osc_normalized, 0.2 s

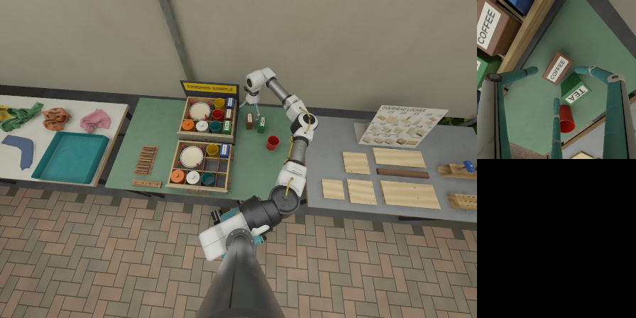R 628 -412 152, -1 0 -100, -38 -92 0, 90, tips 0 -51 200, 44 26 199, -45 26 200. Base. Camera 39 -27 1083, 33 -16 -93, -44 -90 0

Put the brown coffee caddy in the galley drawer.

[0.015, -0.019, -0.102, 0.005, 0.002, -0.022, -0.03, 0.000, 0.000, 0.000, 0.000, 0.000, 0.000, 0.000, 0.000, 0.000, 0.000, 0.000, 0.000]
